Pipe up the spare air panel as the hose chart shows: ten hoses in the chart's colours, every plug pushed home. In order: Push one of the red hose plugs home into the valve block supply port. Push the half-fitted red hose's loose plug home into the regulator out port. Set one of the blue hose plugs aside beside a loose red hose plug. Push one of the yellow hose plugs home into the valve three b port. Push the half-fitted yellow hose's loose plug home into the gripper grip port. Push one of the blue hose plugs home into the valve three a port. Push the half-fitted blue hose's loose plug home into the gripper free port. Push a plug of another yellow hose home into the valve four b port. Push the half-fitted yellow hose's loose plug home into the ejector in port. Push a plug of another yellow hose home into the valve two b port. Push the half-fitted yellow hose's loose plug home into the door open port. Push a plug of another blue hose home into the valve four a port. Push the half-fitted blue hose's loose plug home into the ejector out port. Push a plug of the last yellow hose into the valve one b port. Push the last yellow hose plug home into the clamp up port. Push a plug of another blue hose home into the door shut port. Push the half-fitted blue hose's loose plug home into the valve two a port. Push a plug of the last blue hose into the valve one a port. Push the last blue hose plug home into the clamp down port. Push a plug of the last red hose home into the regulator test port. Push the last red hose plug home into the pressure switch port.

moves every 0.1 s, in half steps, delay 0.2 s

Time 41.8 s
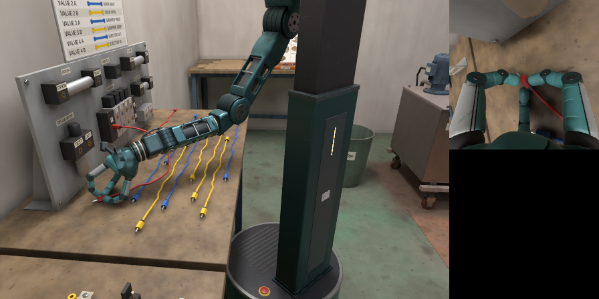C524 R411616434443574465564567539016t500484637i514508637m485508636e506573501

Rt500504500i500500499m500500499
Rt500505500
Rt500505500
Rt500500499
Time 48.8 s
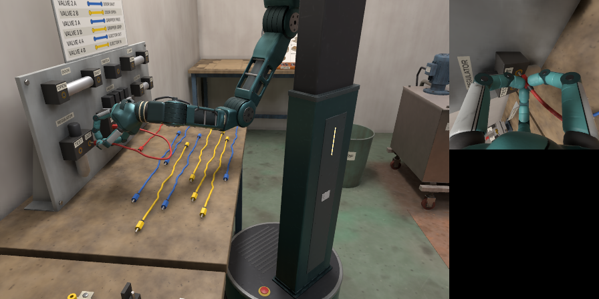C524 R407583456420559494558576472010t500493635i514508637m486508636e511576499

R496500500500500504500i486496489m514496490
R497500501501502509500i486496489m514496490
R499500502502504512500i486496489m514496490
R499500502503504514500t500501500i486496489m514496490
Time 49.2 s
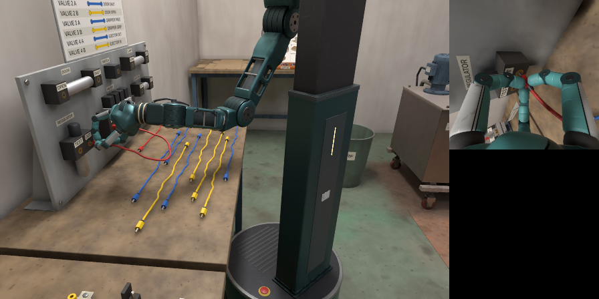C524 R406583456418558494557577472010t500493636i514508636m486508636e511575499

R499498502501504513500i486496489m514496490
R497498501501502509500i486496489m514496490
Ri486496490m514496490
Ri486496490m514496490
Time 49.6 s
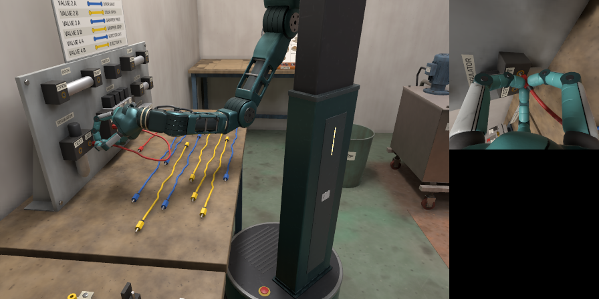C524 R406583456413550497548583471010t500492636i514508636m486508636e512576498

Ri486496490m514496490
Rt500503498i484495488m516495488
Rt500505496i481493485m519493485
R497498503t500506495i480493484m520493484
R492498503i480493484m520493484
R488500504i480493485m519493485
R486500503t500505497i480493485m519493485
R486500503i480493485m519493485
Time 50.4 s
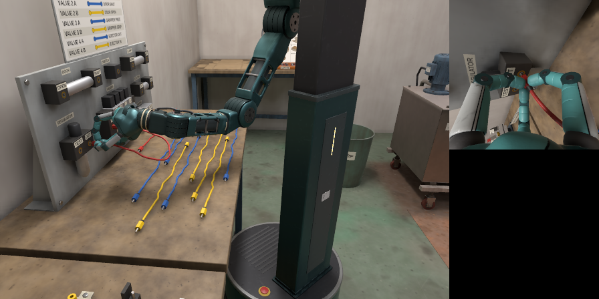C524 R406583456413548498547584472010t500493635i514508636m486508636e512576498

Ri480493485m519493485
Ri480493485m519493485
R495500502i480493485m519493485
Ri480493485m519493485
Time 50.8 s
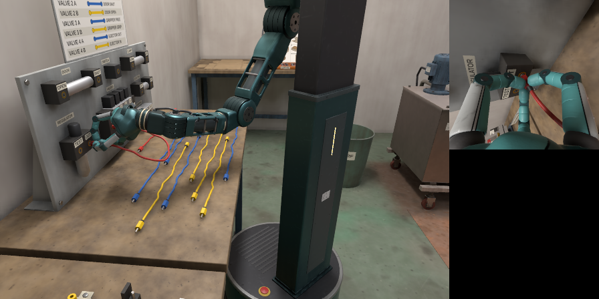C524 R405583456413548498547584471009t500493635i514508636m486508636e511575498

Ri480493485m519493485
Ri480493485m519493485
Rt500503498i485494489m515494489
Rt500501500i494498497m506498497
R497500503t500499500i501500500m499500500
R502502501t500498500
R507504499501500503500t500497500i502501500m498501500
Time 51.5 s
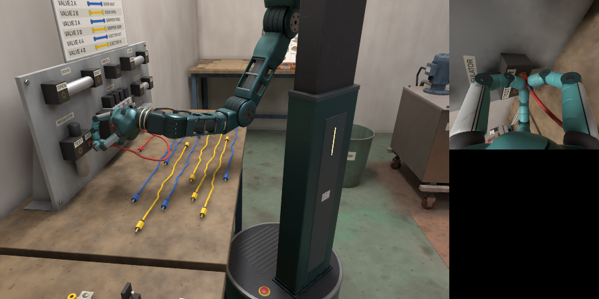C524 R405583456413548498547584471009t500493635i514508636m486508636e511575498

R514506497500500504500t500497500i502501500m498501500
R517506496500500504500t500496500i504502500m496502500
R512504496t500495500i502501500
R508506497t500493501m499500500
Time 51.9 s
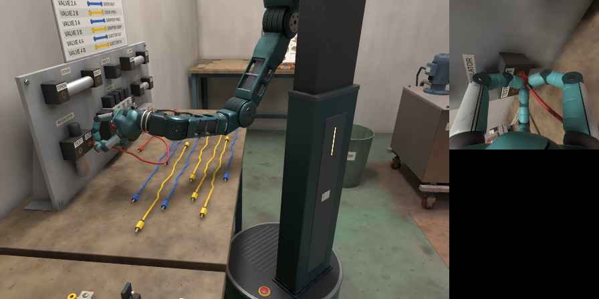C524 R406584456412547498546584472014t500491635i515509636m484509636e512576498

R503506497500502500500i498499500m502499500
Rt500496501
hold
hold
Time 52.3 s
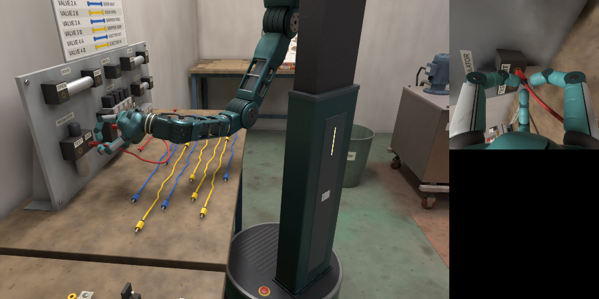C524 R408585455411546498544585471021t500484636i517510636m482510636e513577498

Rt500502500i499499500m502499500
Rt500504500i496498500m504498500
hold
Rt500501500i499499499m501499499
Rt500506496i492495494m509495494
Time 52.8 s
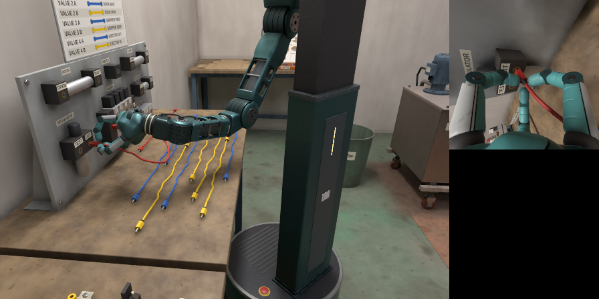C524 R408585455411546499544585471017t500484636i515508636m485509636e513576498

Rt500500499i499499500m501499500
Rt500505497i492495495m508495495
Rt500502499i496498498m503498498
Rt500501500i497498499m502499499
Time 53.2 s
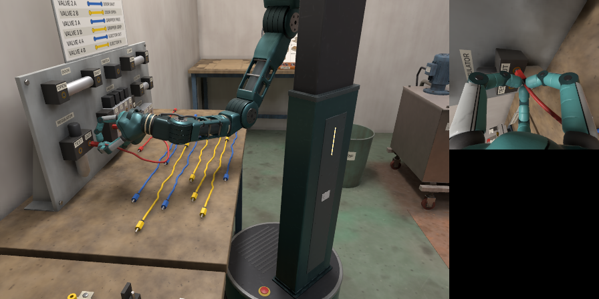C524 R408584455411546499544585471008t500487634i510506634m490506634e513576498

R499498502t500500501m502499499
R497498501
R495498502t500498502i501501502m498501502
R490498502t500498502i502501502
R485498505t500498503m498501503
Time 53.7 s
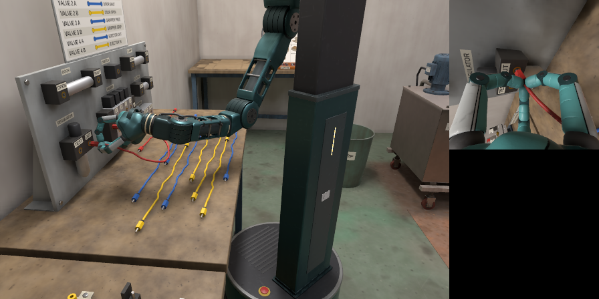C524 R408584455411546499544585471006t500489634i510506635m490506634e513576498

R481500503t500497503i501501501
R477498503
R472498506i500500502m500500502
R472498506t500501500
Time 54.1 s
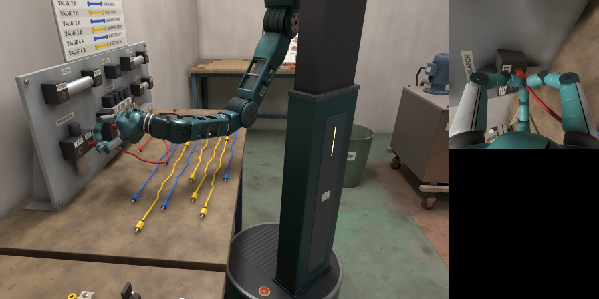C524 R407584455411546498544585472010t500487637i512507636m488507636e512576498

R472498506t500501500i499499505
R471498507
Rm502499501
R473500508i499499506m502499500
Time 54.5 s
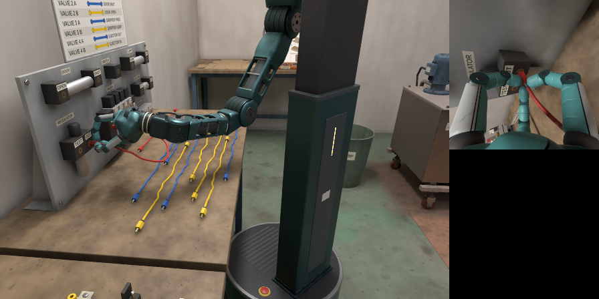C524 R406583455411546498544585472012t500487637i513507634m487507637e511575497

R473498508i499499507
Rm503498500
R473496508i499499508
Rm504498499
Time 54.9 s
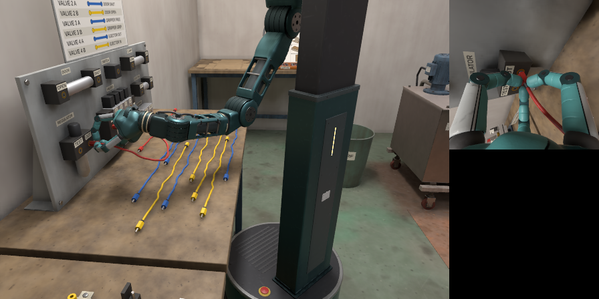C524 R406583455411546498545585472011t500487637i512507634m487508637e511575498

R474496506499500502500m505497498
R481498505
R488500504i500500507m506497497
R488502504m506496496
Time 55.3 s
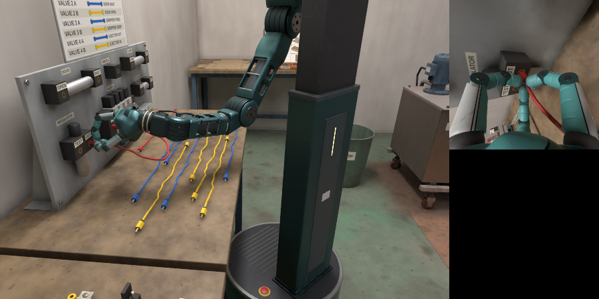C524 R406583456411546498544585472011t500487637i511507635m486508638e512575498

Rm507496495
hold
R487500499m506496495
Ri499499501
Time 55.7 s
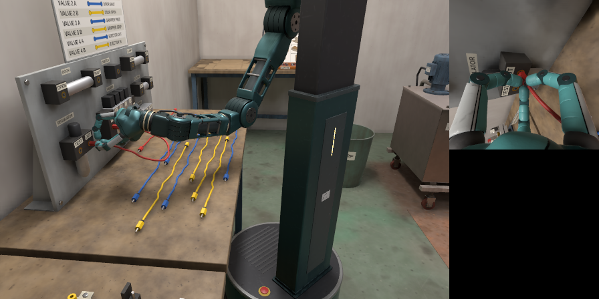C524 R407583456411545498544585472011t500487637i512507639m488507638e512576498

Ri498499500m505497495
Ri498499499
Rt500499499i498499498
R494500500t500493500i503502498m499501496
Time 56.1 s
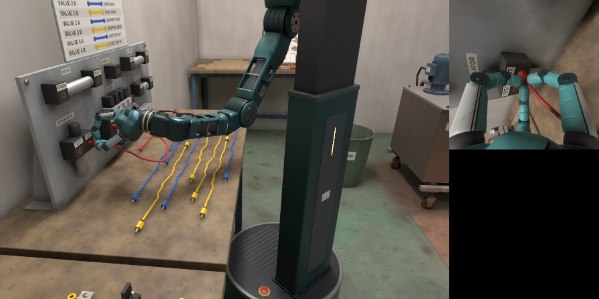C524 R406583456411546499544585472011t500487637i513508641m489506637e512576498

R497500501t500488500i508505498m493504497
R502502501t500490500i510506497m491505497
R506502500i506504499m491505502
R512500498i502501499m495503503
